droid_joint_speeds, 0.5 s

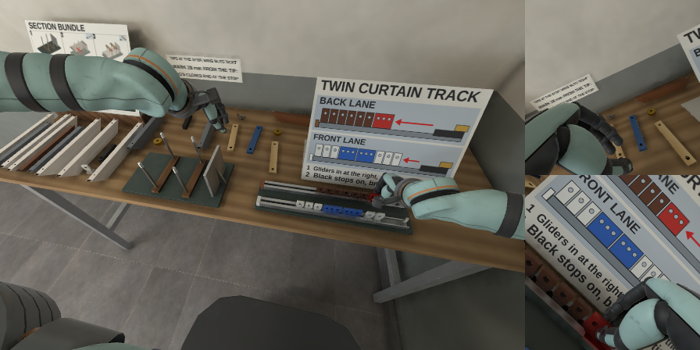R joints 68 71 -84 119 46 -67 109, 496 -227 47, 10 4 -99, 100 -3 10, 0, tips 13 32 104, 18 45 105, 4 46 105. L joints 95 83 -82 128 79 -69 118, 492 190 237, 12 -33 -94, -97 -23 -5, 16, tips 13 -25 104, 17 -53 105, 3 -53 105. Torso joints 264. Base. Head 12 46. Camera 125 16 544, 60 14 -79, 20 -98 -2

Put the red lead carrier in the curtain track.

[0.03, -0.08, -0.04, -0.01, 0.00, -0.07, 0.07, 1.00, 0.000, 0.000, 0.000, 0.000, 0.000, 0.000, 0.000, 0.000, 0.000, -0.02, -0.01, -0.01, -0.01, -0.02, 0.01, 0.01, 0.81, 0.000, 0.000, 0.000, 0.000, 0.000, 0.000, 0.000, 0.000, 0.000, 0.006, 0.000, 0.000, 0.000, 0.00, 0.00]
